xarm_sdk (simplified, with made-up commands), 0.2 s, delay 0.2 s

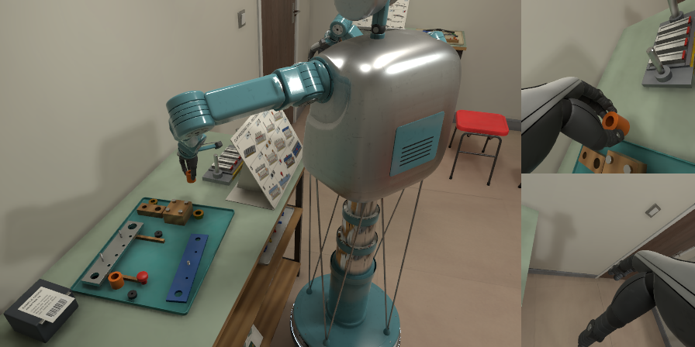R 515 -181 331, 0 0 -100, 100 0 0, 96, tips 15 -12 123, 21 106 124, 4 106 125. L 359 473 133, 0 1 -100, -100 -4 0, 24, tips 16 -28 124, 24 -67 125, 7 -66 125. Base. Camera -749 801 898, 72 -40 -57, -50 -87 -3
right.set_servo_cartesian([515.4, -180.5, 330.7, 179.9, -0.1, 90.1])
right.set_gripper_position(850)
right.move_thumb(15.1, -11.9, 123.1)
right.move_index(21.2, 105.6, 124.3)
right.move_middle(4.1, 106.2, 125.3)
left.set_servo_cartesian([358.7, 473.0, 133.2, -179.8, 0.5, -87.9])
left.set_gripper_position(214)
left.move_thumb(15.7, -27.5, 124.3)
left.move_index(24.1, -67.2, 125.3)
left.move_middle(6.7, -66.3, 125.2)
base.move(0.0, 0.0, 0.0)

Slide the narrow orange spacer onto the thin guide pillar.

left.set_servo_cartesian([396.6, 416.7, 148.6, -179.8, 0.8, -115.4])
left.set_gripper_position(86)
left.move_thumb(16.6, -41.7, 120.6)
left.move_index(23.3, -61.2, 123.4)
left.move_middle(6.0, -59.1, 122.5)
